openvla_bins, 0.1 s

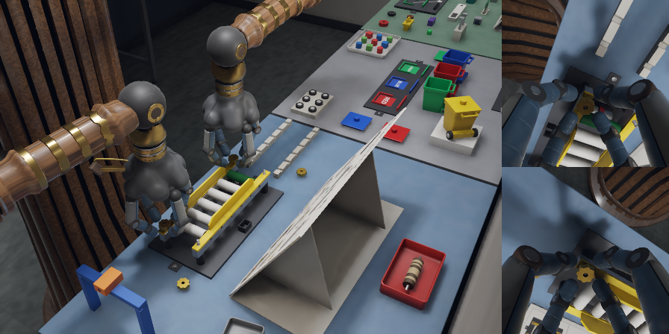R -179 113 1044, 3 78 63, 71 -46 54, 37, tips 0 -29 178, 28 0 179, 0 28 178, -28 0 179. L -42 -27 1208, 2 77 64, 79 -40 46, 38, tips 0 29 179, 28 0 179, 0 -28 179, -28 0 179. Base. Camera 827, -3 -77 -63

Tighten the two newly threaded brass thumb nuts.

128 128 128 127 95 101 48 128 128 128 128 128 128 128 128 128 128 128 128 128 128 128 127 95 100 49 128 128 128 128 128 128 128 128 128 128 128 128 128 128 128
